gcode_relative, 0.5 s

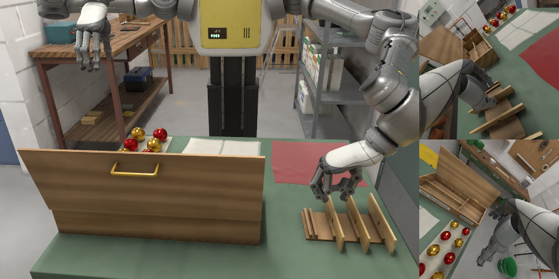R 493 -328 322, 0 0 -100, 100 0 0, 104, tips 9 -10 133, 25 112 135, 7 113 135, -11 113 131. L 725 269 75, 0 0 -100, 1 100 0, 26, tips 15 -29 134, 26 -72 135, 6 -72 135, -11 -43 71. Base. Camera 1345 72 539, -88 -12 -47, -11 99 -3

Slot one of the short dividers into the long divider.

T2 G91 G1 X0.1 Y-1.3 Z-12.9 A0.0 B0.0 C0.2 S21.6
T2 M100 (thumb) -0.1 -2.8 -0.5
T2 M100 (index) 0.0 1.4 0.0
T2 M100 (middle) 0.0 0.9 0.0
